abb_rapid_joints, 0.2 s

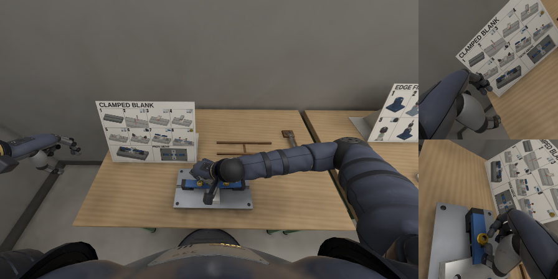R joints 61 31 -101 121 27 -54 51, 356 28 84, -1 2 -100, 55 83 1, 3, tips 14 33 106, 18 59 108, 7 44 72, -10 41 63, -22 41 57. L joints 99 116 -99 132 82 -55 8, 352 428 272, 0 0 -100, -98 18 0, 49, tips 15 -15 124, 24 -78 125, 6 -79 125, -10 -40 66, -21 -39 60. Torso joints 838. Base. Camera 125 -2 680, 59 -1 -80, -1 -100 0
T_ROB_R: MoveAbsJ [61.0,30.7,-101.5,121.2,26.9,-53.9,50.5], vmax, fine, tool0;
T_ROB_R: g_MoveTo 3.3;
T_ROB_R: Set_thumb [14.5,33.2,106.3];
T_ROB_R: Set_index [18.4,59.0,108.2];
T_ROB_R: Set_middle [6.6,44.1,71.8];
T_ROB_R: Set_ring [-10.2,41.3,63.2];
T_ROB_R: Set_little [-21.7,40.6,57.1];
T_ROB_L: MoveAbsJ [99.0,115.5,-98.6,131.7,82.4,-55.4,7.6], vmax, fine, tool0;
T_ROB_L: g_MoveTo 48.8;
T_ROB_L: Set_thumb [14.9,-14.5,124.4];
T_ROB_L: Set_index [23.5,-78.2,125.4];
T_ROB_L: Set_middle [6.4,-78.6,125.1];
T_ROB_L: Set_ring [-9.7,-40.4,66.1];
T_ROB_L: Set_little [-21.4,-38.8,59.5];
Set_torso [838.0];
Set_base [0.0,0.0,0.0];

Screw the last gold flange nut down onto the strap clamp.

T_ROB_R: MoveAbsJ [60.7,30.4,-101.5,121.3,26.6,-54.1,50.8], vmax, fine, tool0;
T_ROB_R: g_MoveTo 8.5;
T_ROB_R: Set_thumb [16.5,30.2,106.3];
T_ROB_R: Set_index [19.4,64.7,108.8];
T_ROB_R: Set_middle [6.5,44.1,71.9];
T_ROB_R: Set_ring [-10.2,41.3,63.0];
T_ROB_R: Set_little [-21.2,40.6,56.7];
T_ROB_L: MoveAbsJ [99.0,115.5,-98.6,131.6,82.4,-55.3,7.5], vmax, fine, tool0;
T_ROB_L: g_MoveTo 49.1;
T_ROB_L: Set_thumb [15.0,-14.6,124.4];
T_ROB_L: Set_index [23.4,-78.1,125.3];
T_ROB_L: Set_middle [6.4,-78.4,125.0];
T_ROB_L: Set_ring [-9.7,-40.6,65.6];
T_ROB_L: Set_little [-21.2,-38.6,59.7];
Set_base [-0.1,0.0,0.0];
